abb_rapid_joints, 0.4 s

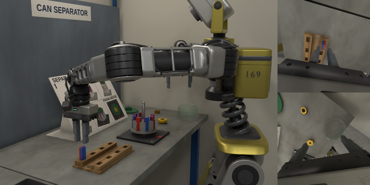R joints 100 120 -91 133 -88 99 -102, 203 -442 1001, 0 0 -100, -90 -44 0, 110. L joints 92 42 -105 91 92 -77 -59, 486 211 918, 0 0 -100, 96 -29 0, 24. Torso joints 432. Base. Camera 114 1056 1248, 20 -96 -19, -98 -20 0
T_ROB_R: MoveAbsJ [100.3,119.8,-90.8,133.4,-88.2,99.3,-102.1], vmax, fine, tool0;
T_ROB_R: g_MoveTo 110.0;
T_ROB_L: MoveAbsJ [92.5,41.9,-104.6,90.6,91.7,-77.3,-58.7], vmax, fine, tool0;
T_ROB_L: g_MoveTo 24.1;
Set_torso [431.5];
Set_base [0.0,0.0,0.0];

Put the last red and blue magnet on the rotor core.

T_ROB_L: MoveAbsJ [89.0,41.2,-105.1,89.2,89.6,-74.1,-58.9], vmax, fine, tool0;
Set_base [-0.2,0.0,0.0];
